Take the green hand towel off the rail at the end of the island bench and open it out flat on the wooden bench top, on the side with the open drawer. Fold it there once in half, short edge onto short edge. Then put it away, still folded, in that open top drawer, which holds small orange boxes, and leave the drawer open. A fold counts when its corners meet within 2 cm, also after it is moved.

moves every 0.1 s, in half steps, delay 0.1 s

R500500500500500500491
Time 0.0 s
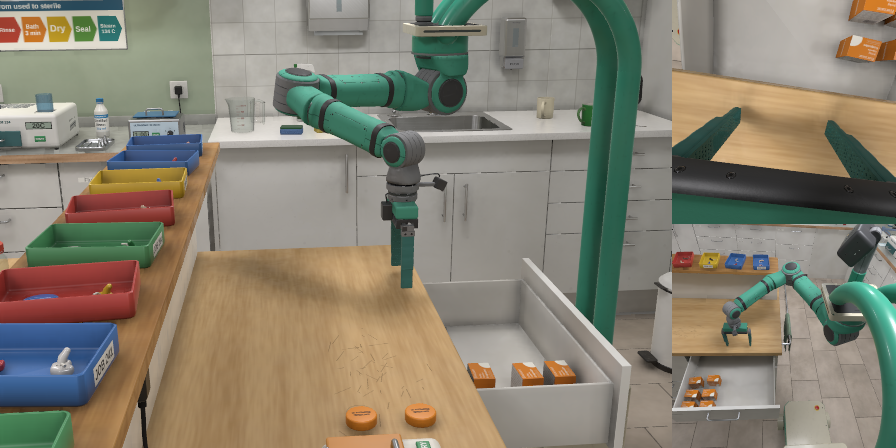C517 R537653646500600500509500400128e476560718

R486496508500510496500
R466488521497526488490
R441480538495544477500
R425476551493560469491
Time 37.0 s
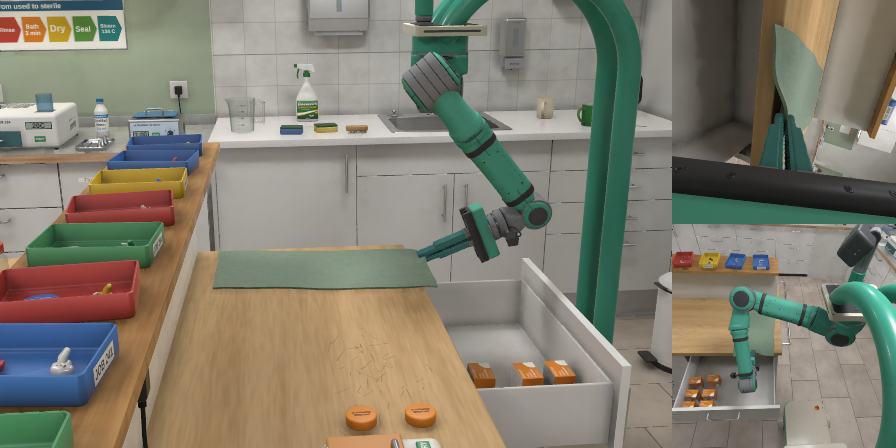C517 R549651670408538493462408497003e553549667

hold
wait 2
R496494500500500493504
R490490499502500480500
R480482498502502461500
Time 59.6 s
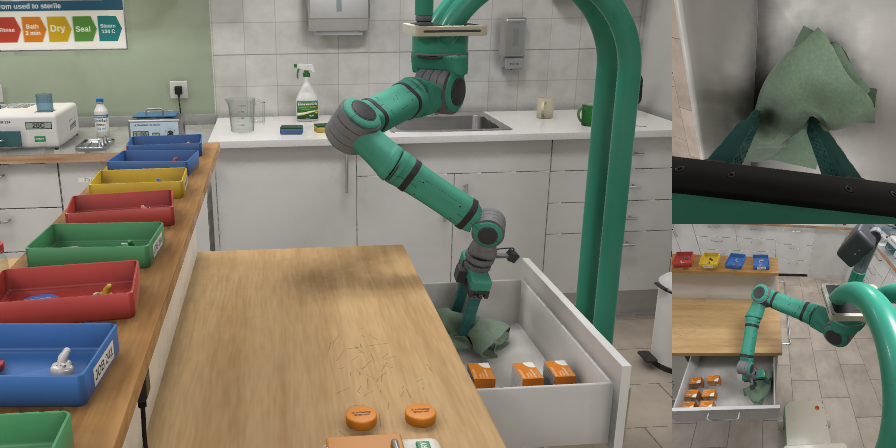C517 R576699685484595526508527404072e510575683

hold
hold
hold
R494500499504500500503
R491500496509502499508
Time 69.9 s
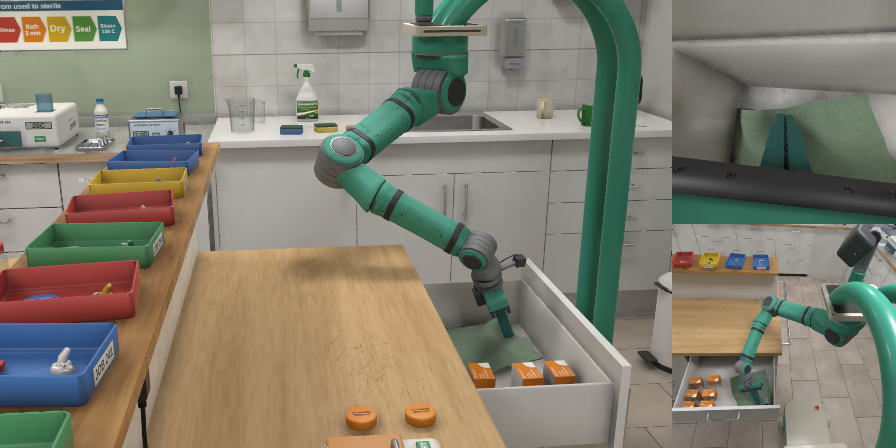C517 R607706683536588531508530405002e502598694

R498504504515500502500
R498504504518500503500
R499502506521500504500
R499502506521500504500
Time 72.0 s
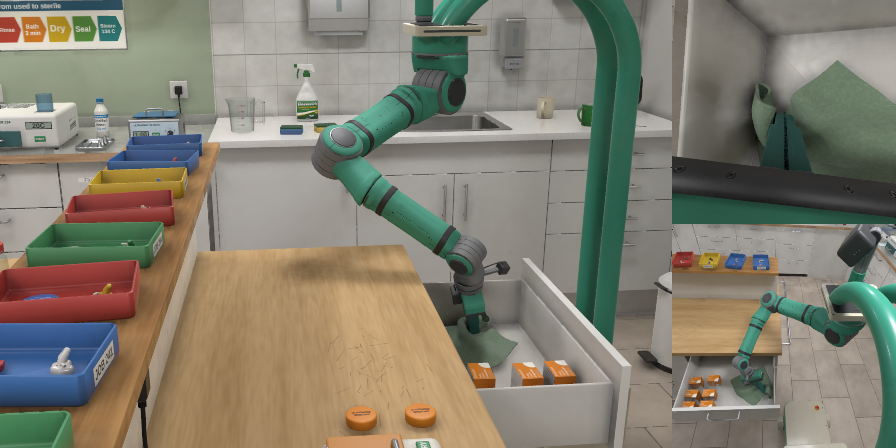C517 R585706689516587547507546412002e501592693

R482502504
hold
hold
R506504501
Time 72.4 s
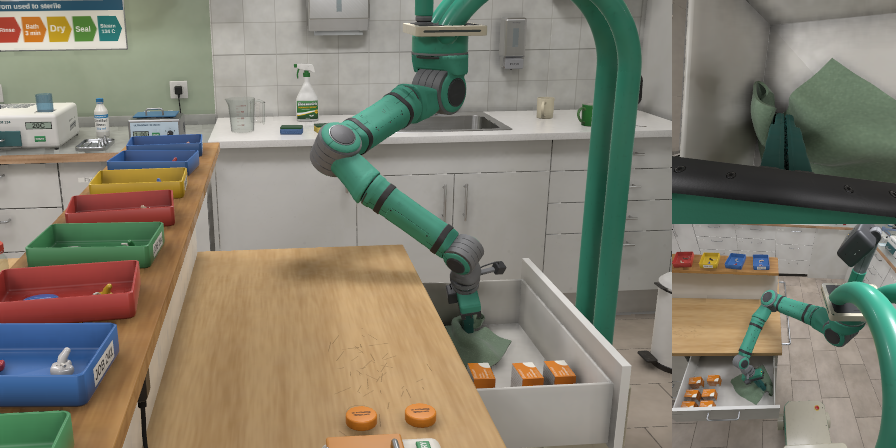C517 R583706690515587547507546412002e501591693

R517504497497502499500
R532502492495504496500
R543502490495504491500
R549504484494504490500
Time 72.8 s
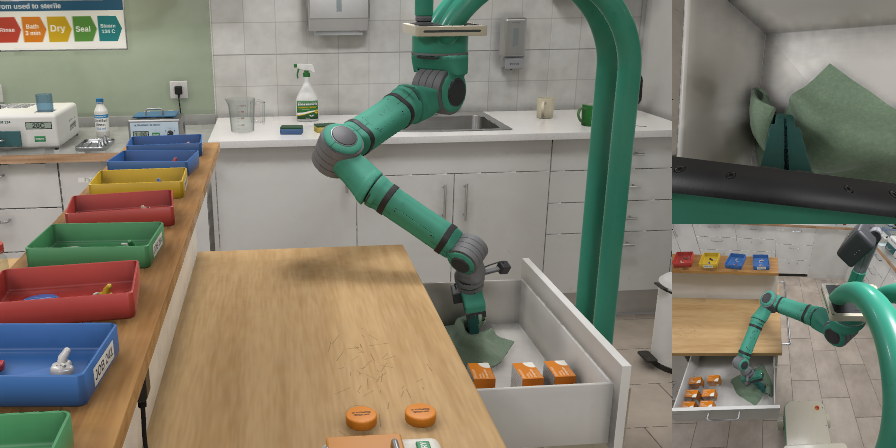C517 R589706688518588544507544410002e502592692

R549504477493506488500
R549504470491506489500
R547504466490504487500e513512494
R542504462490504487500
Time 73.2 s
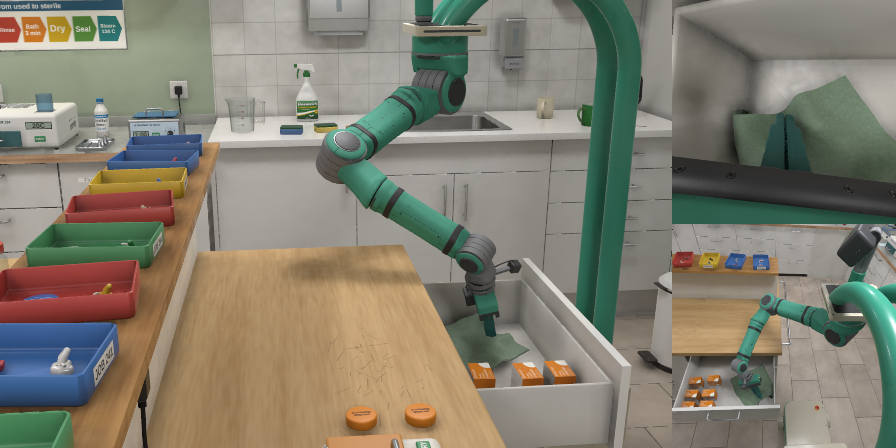C517 R599706682526588539507538408001e505595691

R535504457489504490500
R532504452489502493500
R528504450490502495500
R523504450490502495500
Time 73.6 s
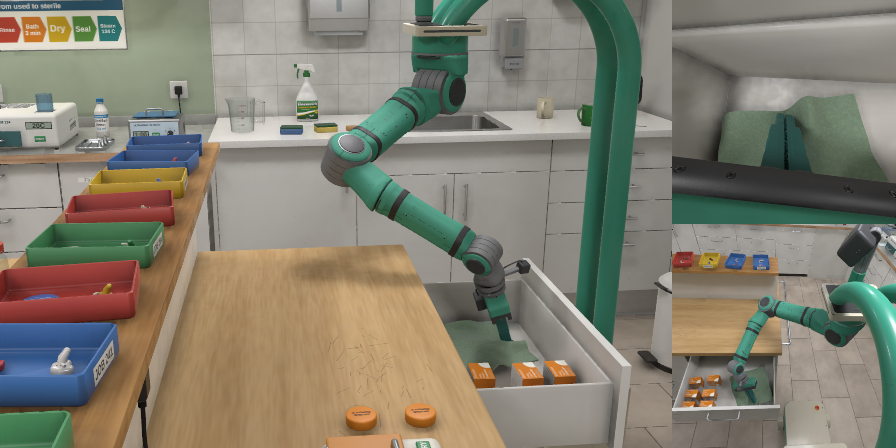C517 R605706673531589532508532405002e508597689

R518504449490502495500
R515504448488502496500
R512506450486500497500
R506506461489500497500
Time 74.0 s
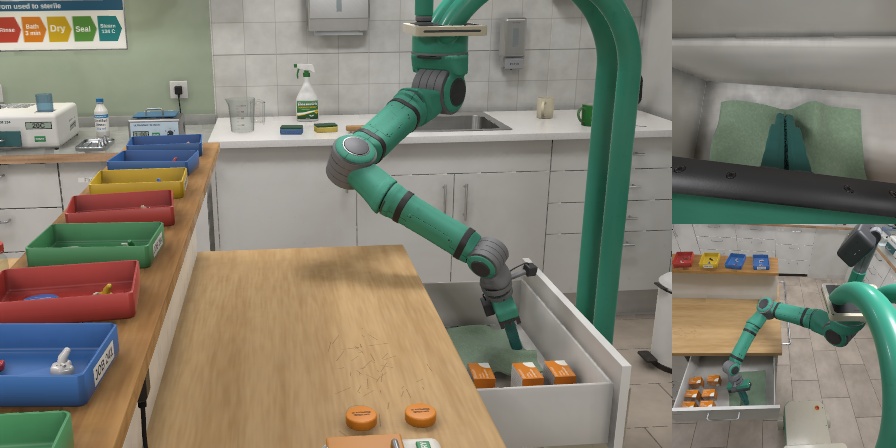C517 R609707663534591525508524403001e510597688

R504504472
R502504485
R501504494497500499500
hold
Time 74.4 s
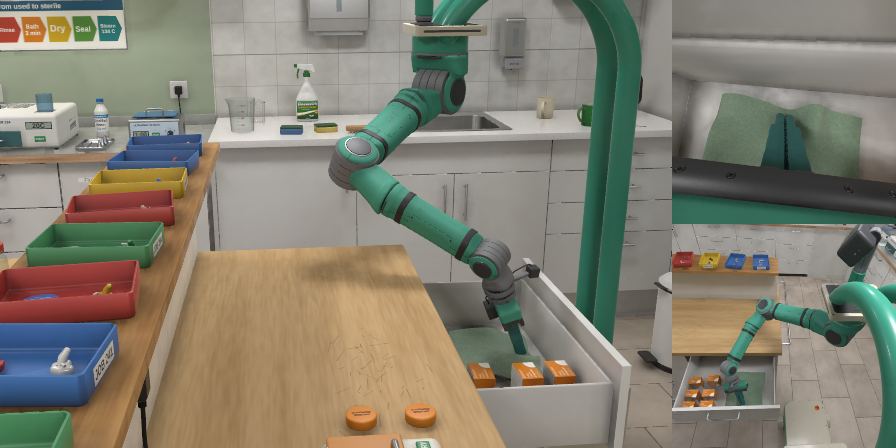C517 R609707659535591523508522403002e511598687

hold
R499492498500502500506
R498478497503502501517
R495462491508500505500
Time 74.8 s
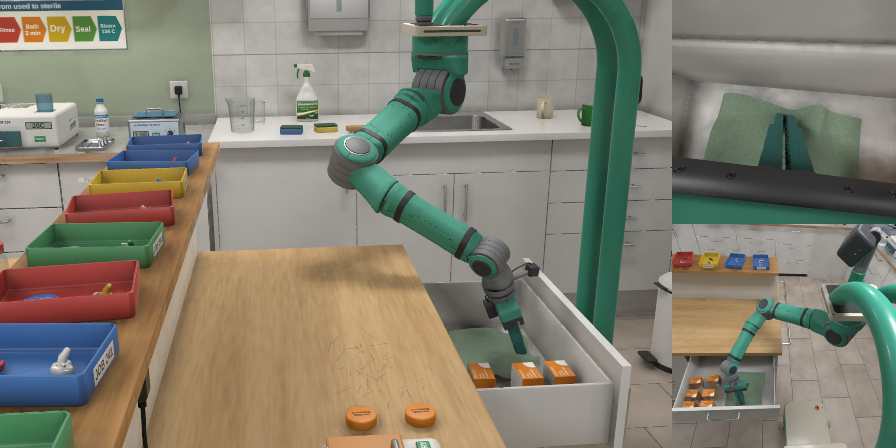C517 R609705659535591523507522403019e510596687

R491452485512498509529
R483454468520494514500
R476456454528492518529
R475458447530492522500
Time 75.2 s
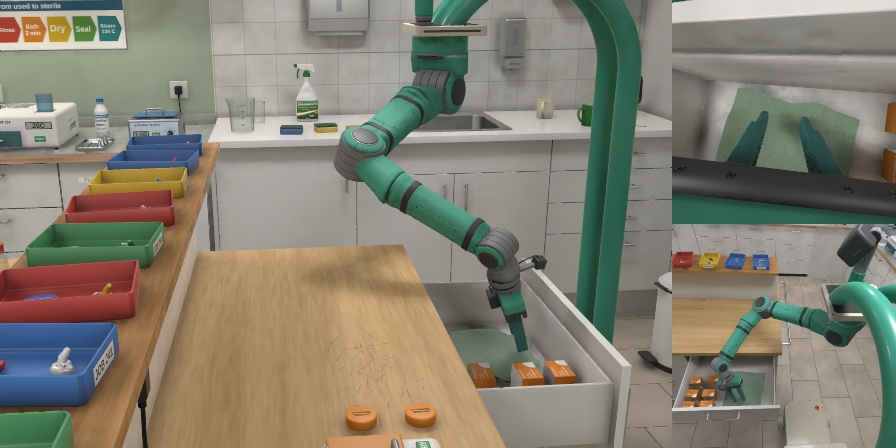C517 R606695653525590537508536407076e519590681

R475458447530492522514
R480466456525492518500
R487474468517494513500
R492488484510496508500
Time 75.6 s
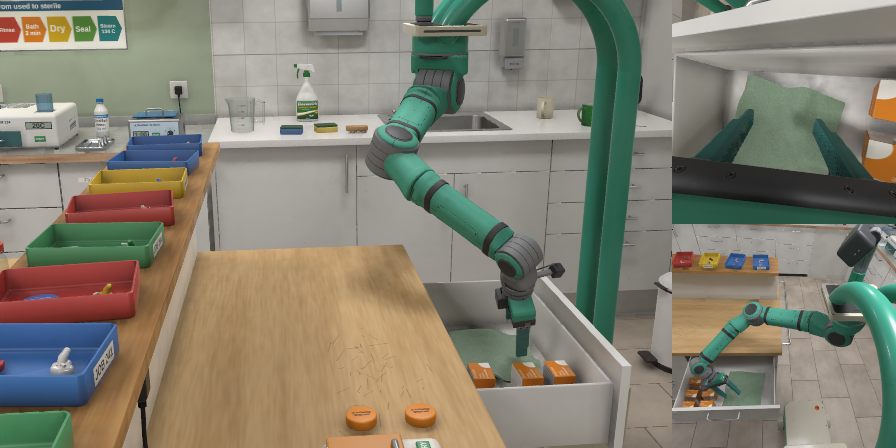C517 R602688643512584553507553415090e536588672

R497496495
hold
R498500501498500501500
hold
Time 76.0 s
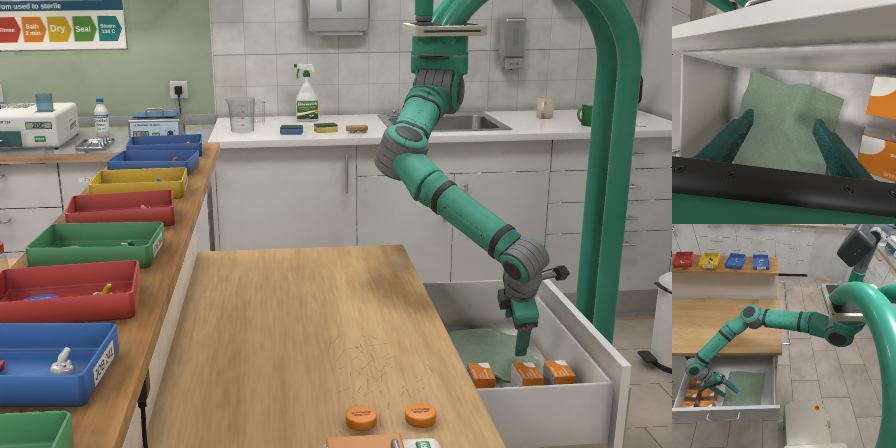C517 R601687643510583555506554416090e538588672

hold
R501504506494500499500
R504506514489502497500
R506510522481502495500
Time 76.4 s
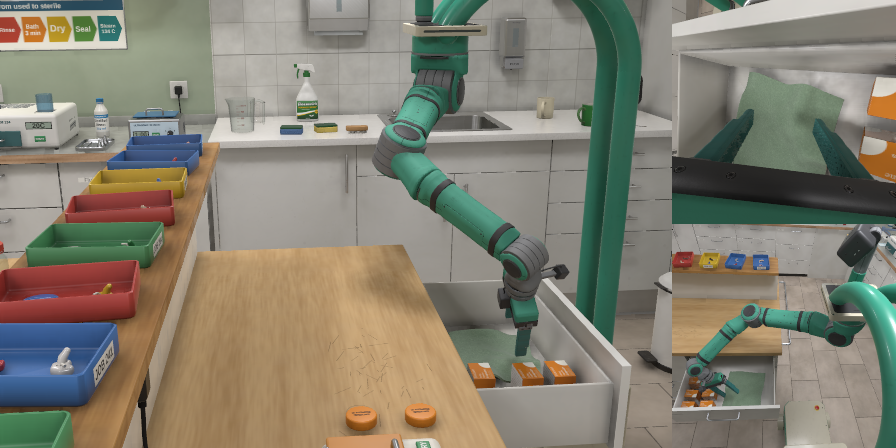C517 R602688644511585551506551414090e534587673

R510512527477502493500
R509512530474502492500
R508512528474502492500
R509510525480502494500
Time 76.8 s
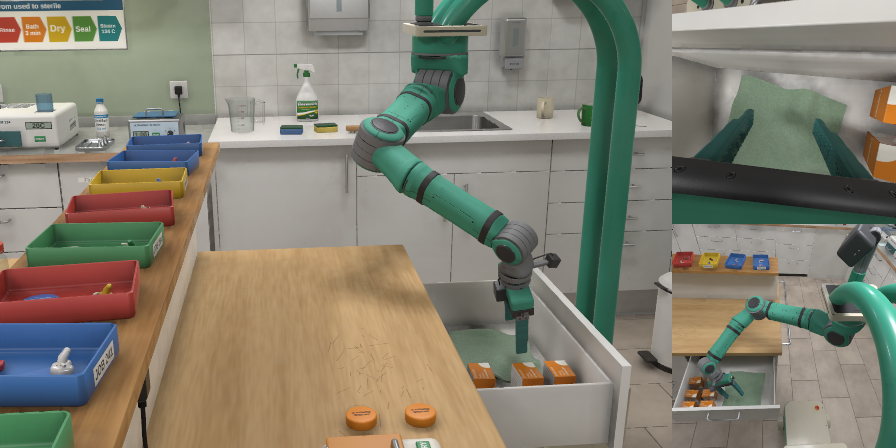C517 R603691650516592535507534406090e522584677

R506506517487502494500
R502504508493502497500
R499502503
R501500502500500500500
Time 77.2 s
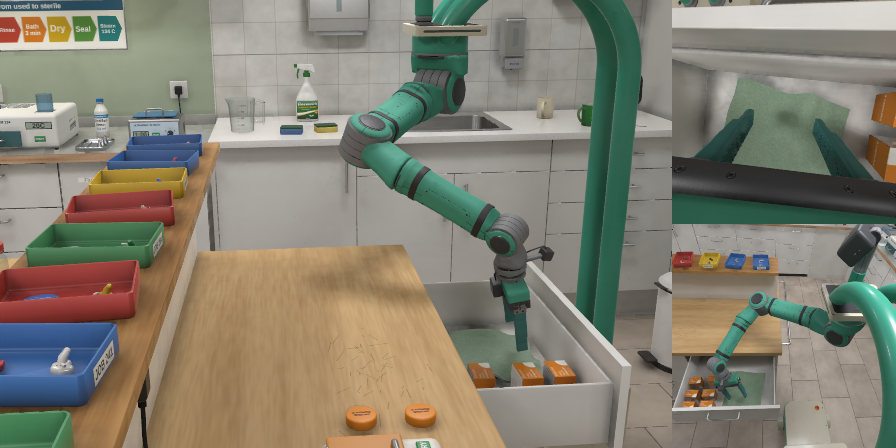C517 R604692652518594528507528404090e518583680

hold
R499500498499502498494
R500500493496510498500
R504500483492520495485
R507502472487532494500
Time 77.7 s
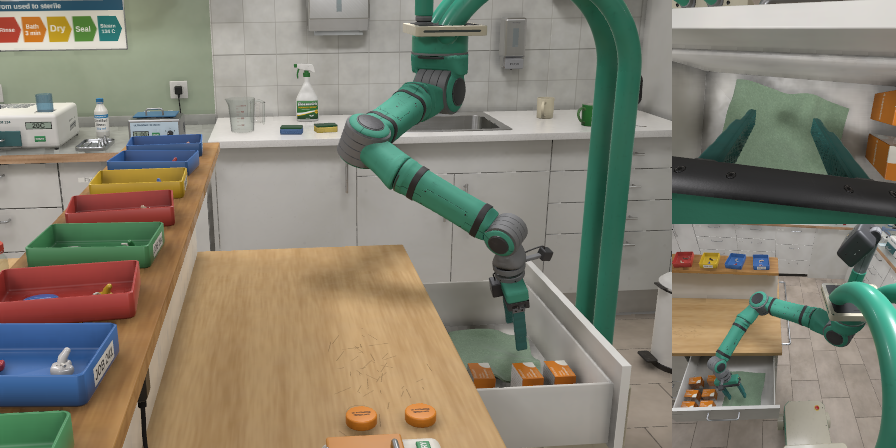C517 R605692651521594526503526403072e515583681

R507504465483540492487
R509502461482544490500e469492519
R509502461482546490487e473492517
R508502460480548491500e477498516
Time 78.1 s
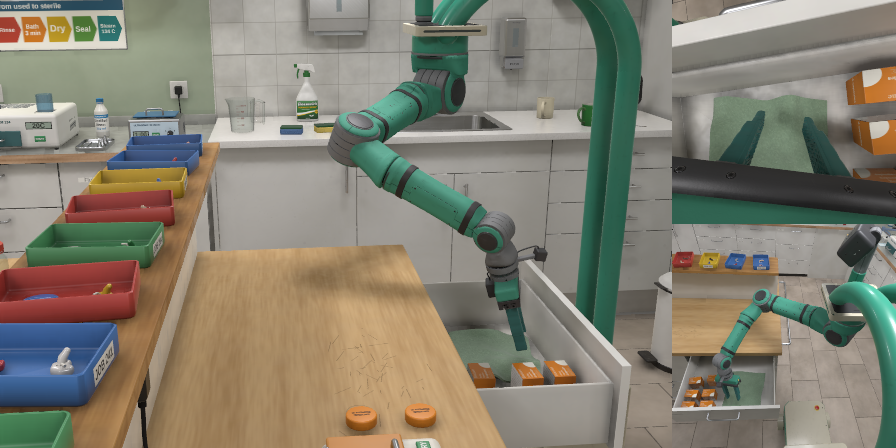C517 R606693644531595507475515404045e509582685

R506508461481548493497
R507518465481546493500
R509530469482546494500
R507538472483542496500
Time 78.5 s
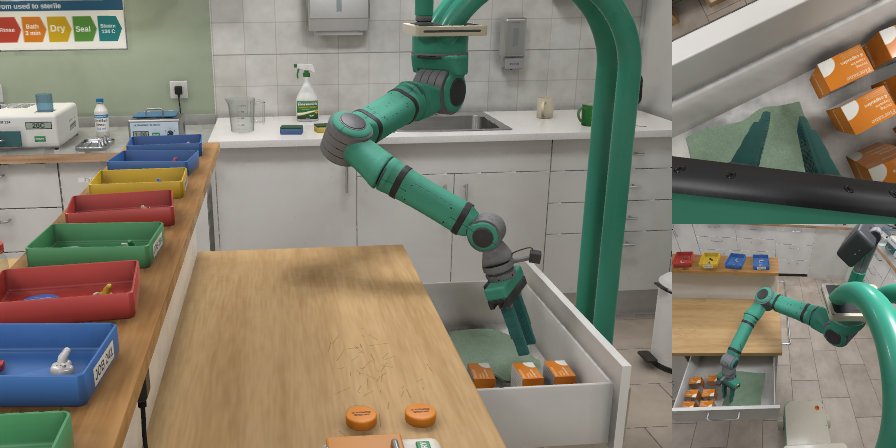C517 R608695636535592483445505417042e506587688

R507540477486534497500
R503536486492520498500
R501530494496508500500
R497526499
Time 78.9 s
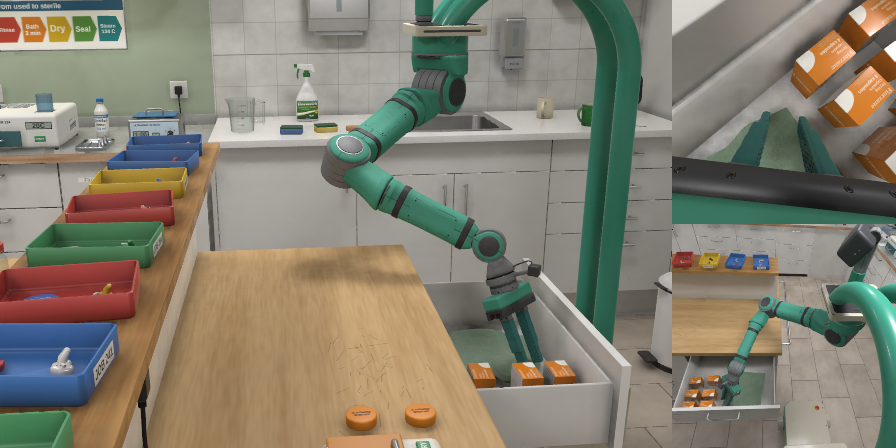C517 R609703632532590469429501429042e507600691

R498522501
R500514500
R500508500
R500504500
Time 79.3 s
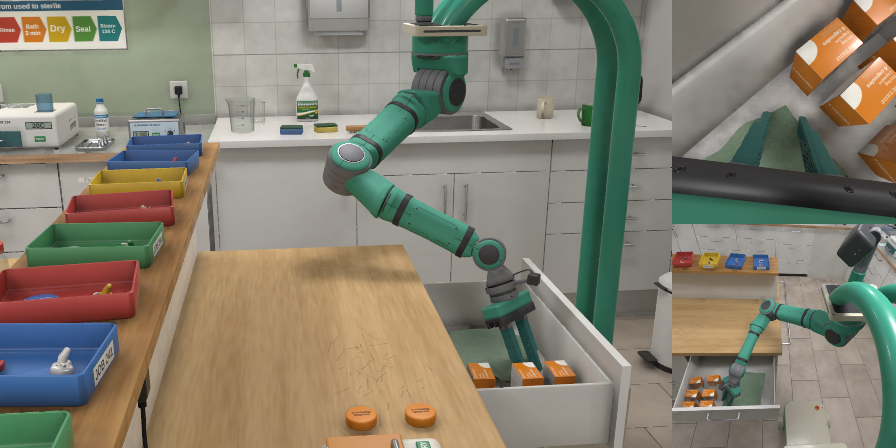C517 R609707632531590469429500430042e508602692

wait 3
R500502500
R500504500500502500490
R500504500500502500490
R500502500500500500490
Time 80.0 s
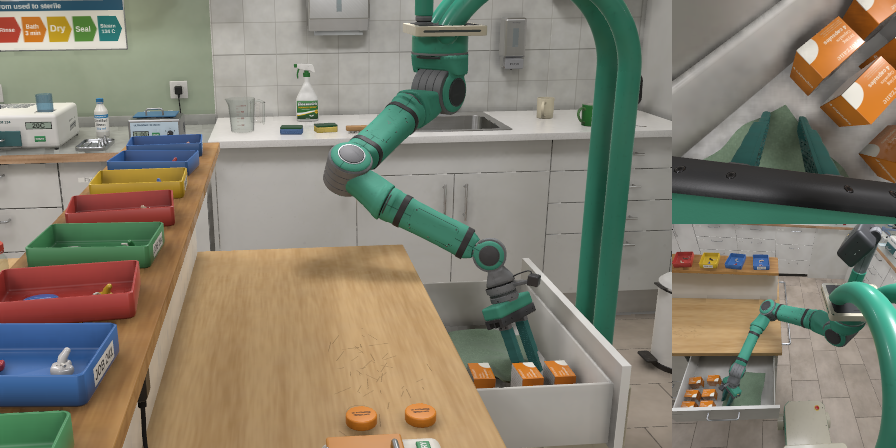C517 R609708632531590468429500430032e508603692

R498502501500500500496
hold
R500504500
R500504500501500502490
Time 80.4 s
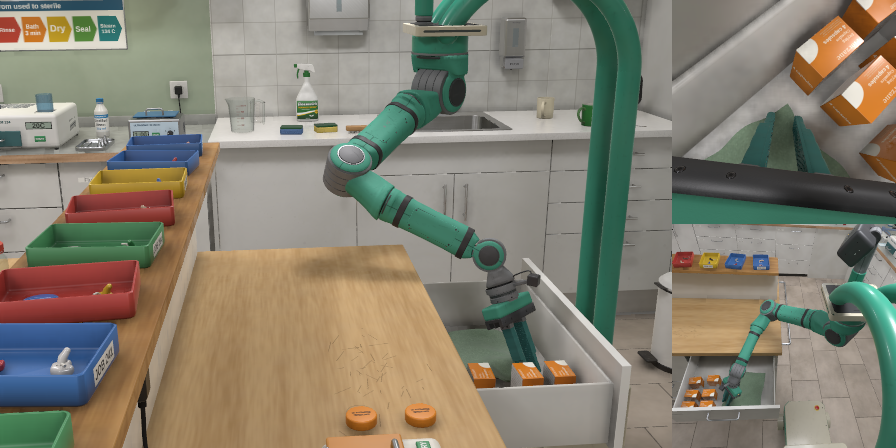C517 R609708632531589468429500430028e507603692

R500502500501500502490
R497504499500500500496
hold
hold
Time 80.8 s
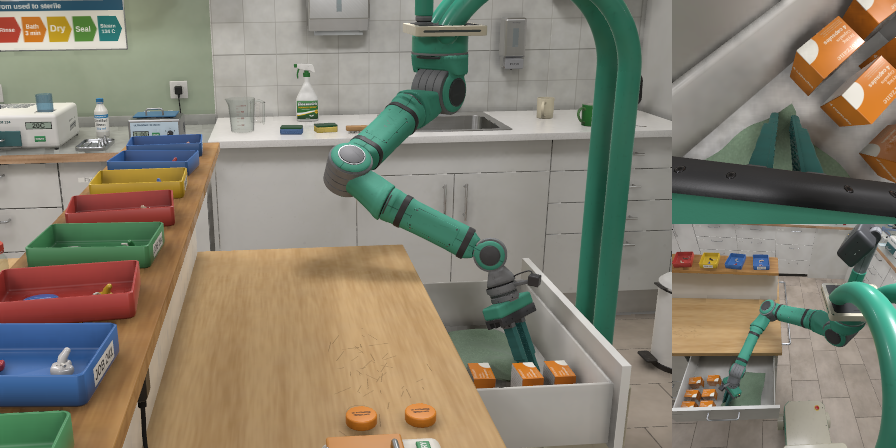C517 R609708632531590468429500430014e507603692

hold
R500502500501500502493
R500504500501500502493
hold
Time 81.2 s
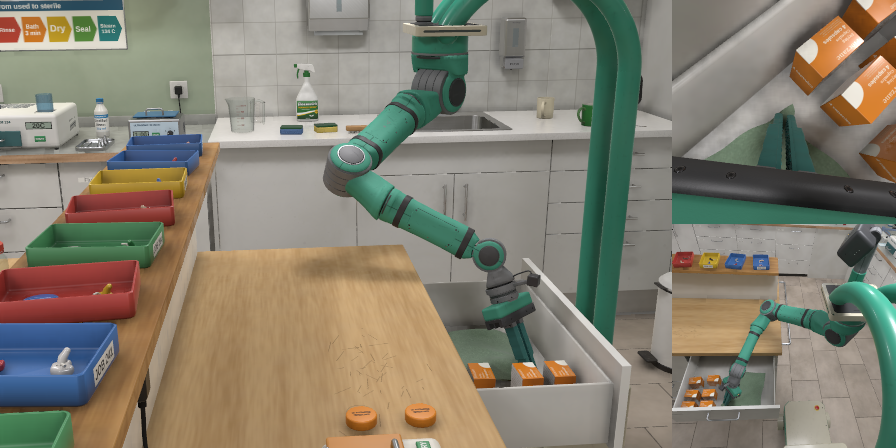C517 R609707632531590469429500430006e508603692

hold
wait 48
R498496501
R495490503
R493480504500500500495
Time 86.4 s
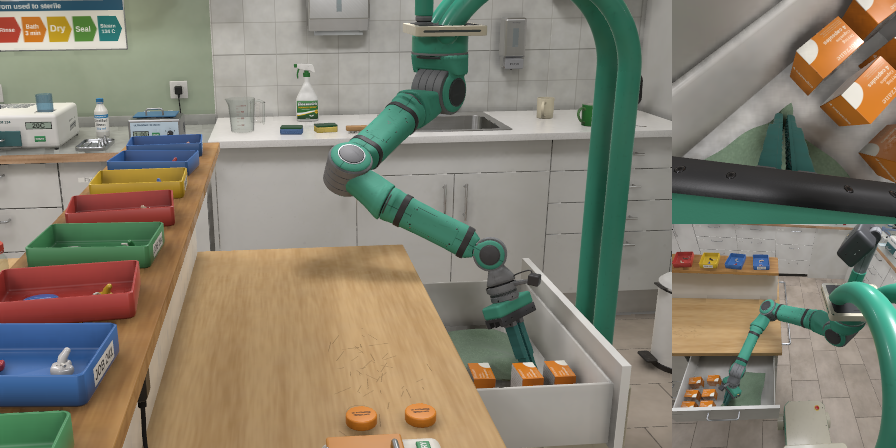C517 R609707632531590469429500430005e507602692

R493470507
R488462512
R484460517
R480456521e471466511
